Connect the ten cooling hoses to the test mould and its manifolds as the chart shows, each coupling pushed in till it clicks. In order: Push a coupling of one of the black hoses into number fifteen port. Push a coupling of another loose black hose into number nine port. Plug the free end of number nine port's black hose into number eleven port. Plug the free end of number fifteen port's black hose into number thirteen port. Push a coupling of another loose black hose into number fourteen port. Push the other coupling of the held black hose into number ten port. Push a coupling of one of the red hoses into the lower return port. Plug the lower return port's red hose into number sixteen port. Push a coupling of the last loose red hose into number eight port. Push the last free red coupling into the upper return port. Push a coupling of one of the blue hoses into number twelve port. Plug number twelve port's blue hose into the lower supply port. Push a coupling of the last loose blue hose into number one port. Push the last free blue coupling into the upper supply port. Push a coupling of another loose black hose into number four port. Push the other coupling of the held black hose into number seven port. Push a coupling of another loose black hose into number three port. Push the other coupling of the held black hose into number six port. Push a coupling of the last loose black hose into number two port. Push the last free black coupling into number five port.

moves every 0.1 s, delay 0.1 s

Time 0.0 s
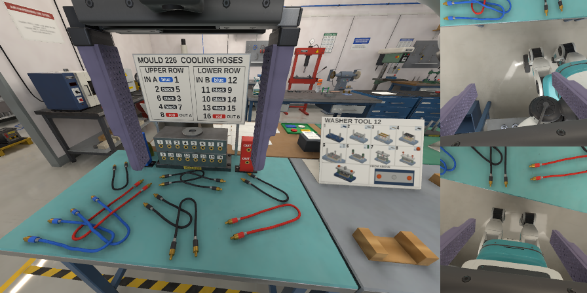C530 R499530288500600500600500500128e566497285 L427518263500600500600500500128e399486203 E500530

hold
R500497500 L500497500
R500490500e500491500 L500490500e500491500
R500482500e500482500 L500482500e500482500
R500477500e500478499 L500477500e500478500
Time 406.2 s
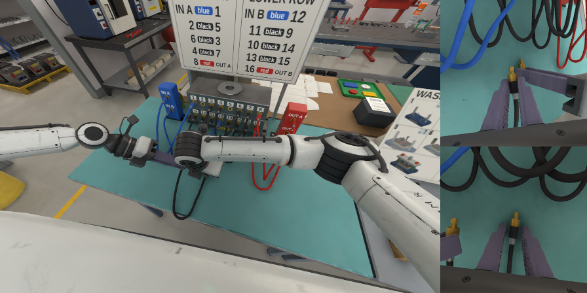C552 R493631318506596528594504467027e563562289 L474619319573568508567429479015e374541268 E510552

R501503501
hold
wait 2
R501503501500501500473
hold
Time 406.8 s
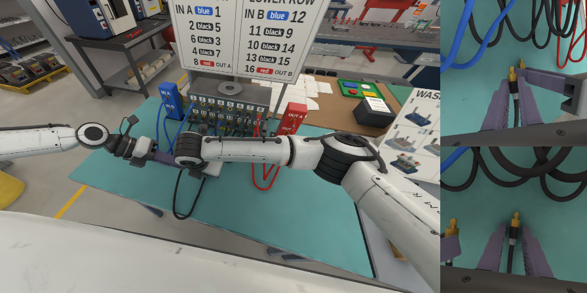C552 R493631318506596528594504467027e563562290 L474619319573568508567429479015e374541269 E510552

R501503501500500500500
hold
R499503501
hold
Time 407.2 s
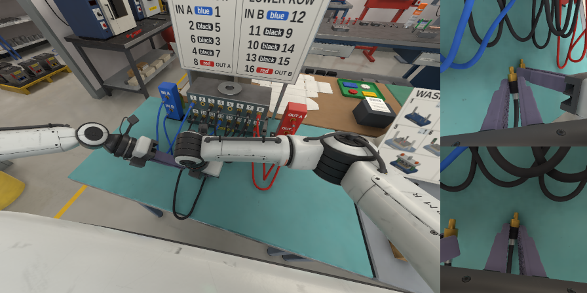C552 R493631318507596528594503467015e563562290 L474619319573568508567429479015e374541269 E510552

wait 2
R499499501 L499497500
R500495501 L499494501
R502486501501500502500 L500488501
R503479501501500503500 L501483501500500501500
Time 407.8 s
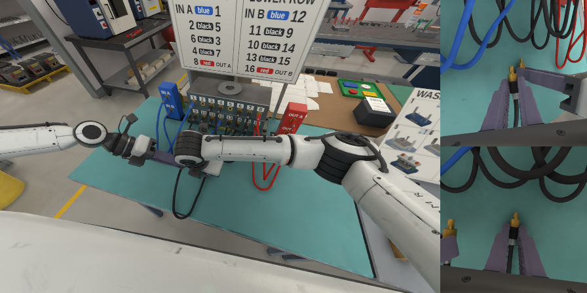C552 R494628318505596529594505467015e565561290 L474616319573568508567429479015e373540267 E510552

R504474502501500503500e510487504 L501480503501500503500
R505472504501499502500 L501479506501500504500e500493501
R505471506501499503500 L500479508501500505500
R506472507500499503500 L500480509502500506500
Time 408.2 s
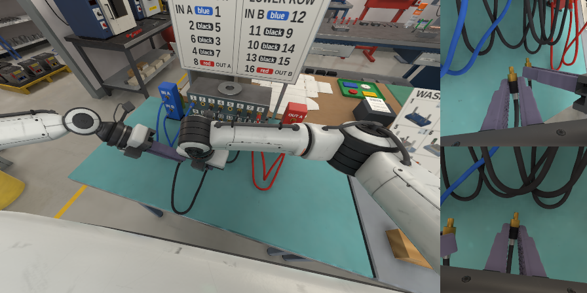C552 R496617320500595531594510468015e570556291 L474608321569572509572434478015e373538267 E510552

R506472508500499503500 L500481510502500507500
R505472508501499503500 L501480511502500507500
R505473508501499502500 L501480511502500507500
R506472509501499502500 L501481511502500507500e506488511
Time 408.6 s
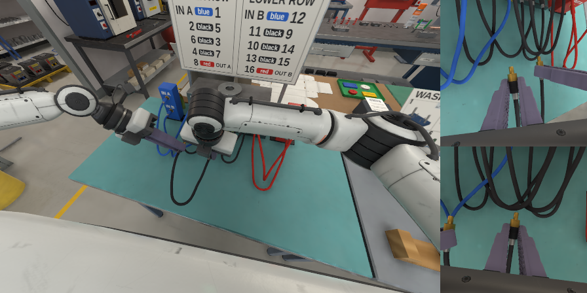C552 R498605323496595531594514470015e574551292 L474599326561578511578443476015e375536271 E510552

R506475511501499503500 L501484514502500507500
R508479514 L502486518503500508500
R509484519501500502500 L504491522503500508500
R509489523e508491499 L505494526503499509500
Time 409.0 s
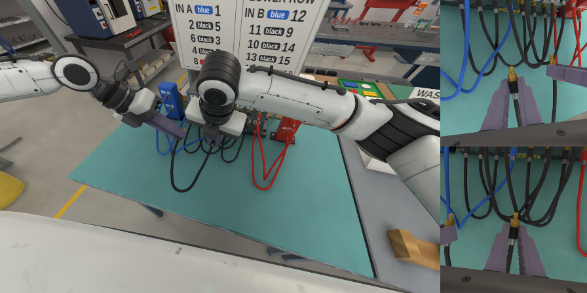C552 R501594330492594532594518471015e578546292 L475592333551585514585453474015e380529279 E510552

R509492524 L506495527503499509500
R509493525501499501500 L506496528503500509500
R509494525 L505496529503500509500
R509494525501500502500 L506496531503499509500
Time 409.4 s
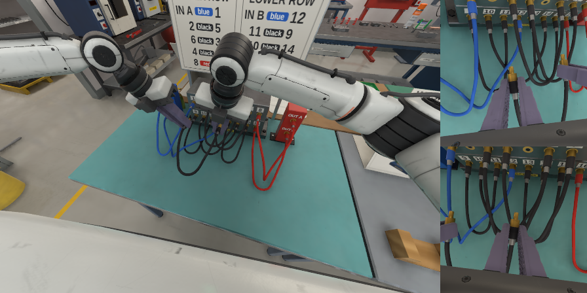C552 R506592340491594533594519472015e580545291 L477591346539590518590466473015e390524290 E510552

R509498524 L507500530503499507500
R509502524 L507505527502500506500
R508508522 L506510526502500504500
R507513521 L506514525e518502513
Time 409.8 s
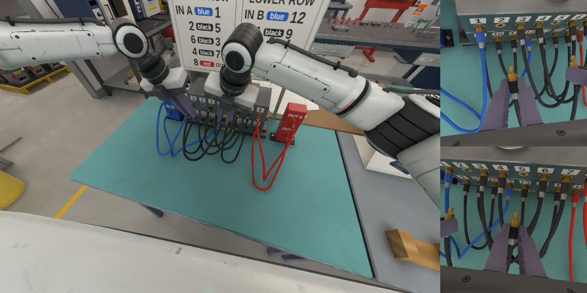C552 R509593351489594533594521472015e580545291 L480593358530593521593476473015e400522299 E510552

R506515521 L506515525
R505515522 L506514526
R505512521 L506511523
R505508519 L506508520
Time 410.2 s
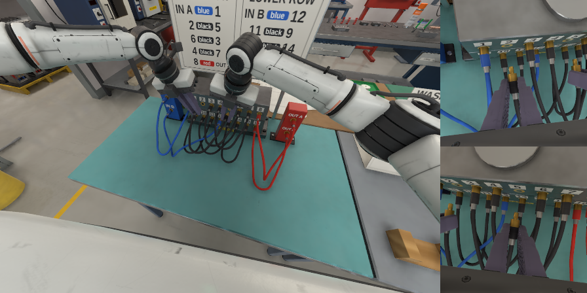C552 R512598360489594533594521472015e577547292 L483599369530593521593476473015e408524304 E510552

R504503514 L504504514
R502501509 L503502508
hold
hold
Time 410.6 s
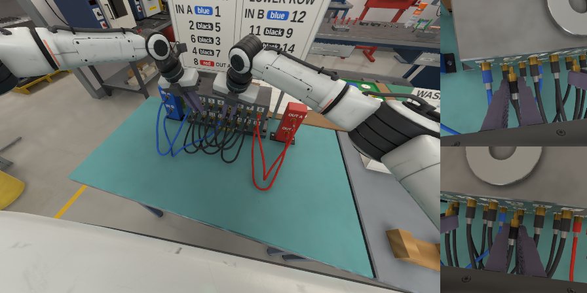C552 R513600364489594533594521472015e575547292 L485600373530593521593476473015e412526306 E510552

hold
hold
hold
L500499502
L500499503
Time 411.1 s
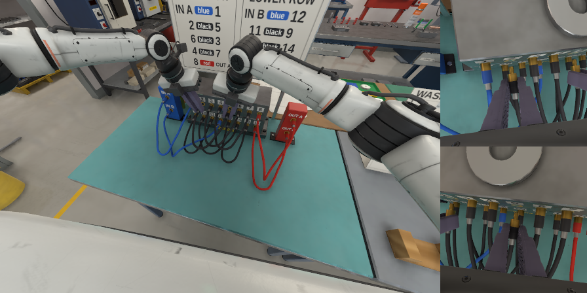C552 R513599364489594534594521472015e575547292 L484600373530593522593476473015e412526306 E510552

L500499503
R500500501 L500499502
L500500502
L501500502
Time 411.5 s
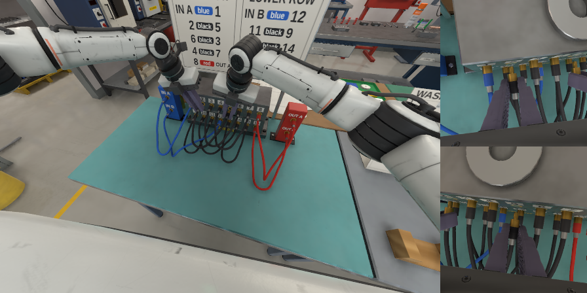C552 R513600365489594533594521472015e575547292 L484600374530593521593476473015e412526307 E510552

L501500502
L501500502
hold
L501500502
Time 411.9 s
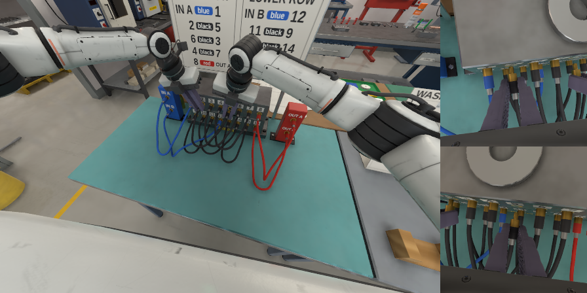C552 R513599365489594534594521472015e575547292 L485600375530593521593476473015e413526307 E510552

L501500502
L501500502
L500500502
hold
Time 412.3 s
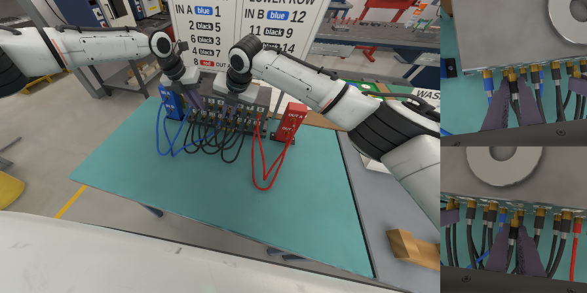C552 R513599365489594534594521472015e575547292 L485600376530593521593476473015e414526308 E510552

L500499503
L500499504
L500500504
R500500500 L501500504
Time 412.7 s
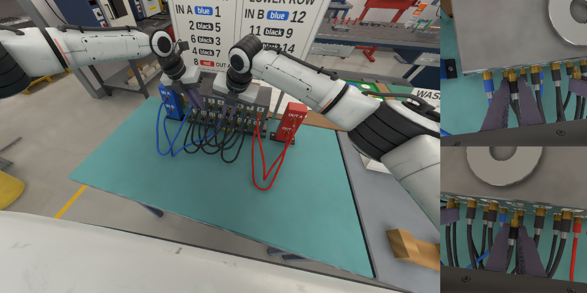C552 R513599365489594534594521472015e575547292 L485600377530593521593476473015e415527308 E510552

L501499505
L501499506
L501499505
L501499506
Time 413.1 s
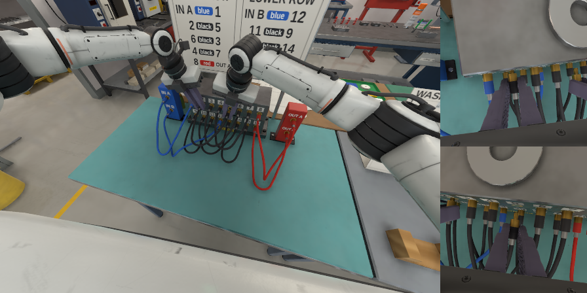C552 R513599365489594534594521472015e575547292 L486600377530593520593476473015e416527309 E510552

hold
L502499507
hold
L502499508
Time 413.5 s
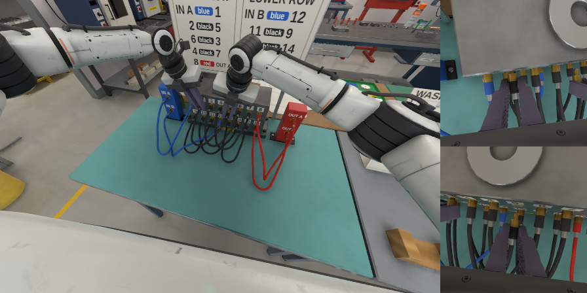C552 R513599365489594534594521472015e575547292 L486600378530593520593476473015e416527309 E510552

L502499509
L502499509
L502500509
L502500509
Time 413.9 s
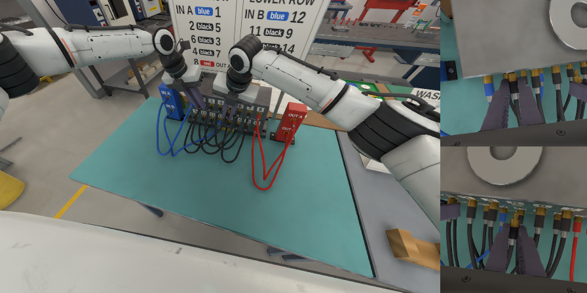C552 R513599365489594534594521472015e575547292 L486600379530593520593476473015e417527309 E510552

hold
hold
hold
L500500502e498495498
Re501496500 L499500499
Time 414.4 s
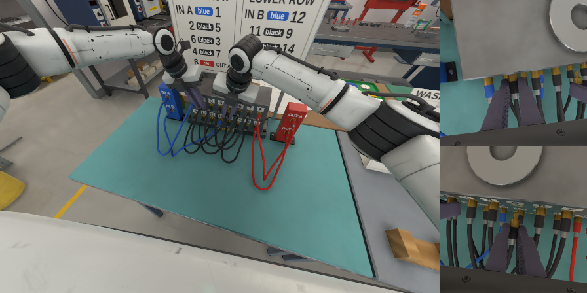C552 R513599365489594534594521472015e575547292 L486600379530593520593476473015e417527309 E510552

L498500497
L498500496
hold
hold
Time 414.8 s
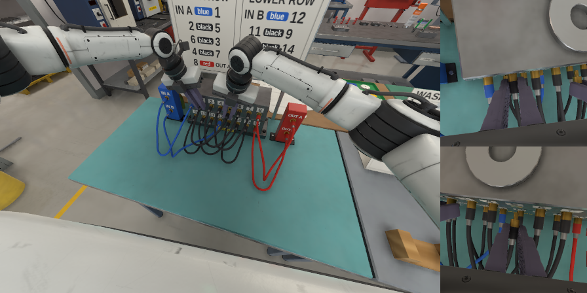C552 R513600365489594533594521472015e575547292 L486600378531593522593476473015e415526308 E510552

hold
R500499500
R500499502500499500500
R500499503
R500498503
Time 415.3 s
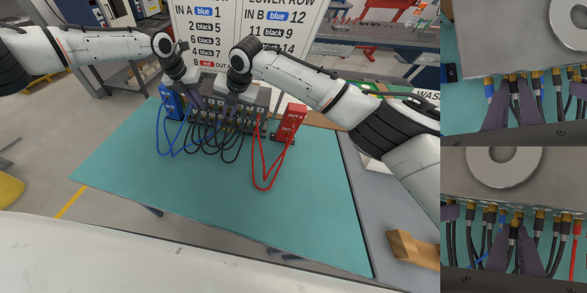C552 R513600365489594533594521472015e575547292 L486600378531592522593476473015e415526308 E510552

R500498503
R501499502
R501500501
R501500501
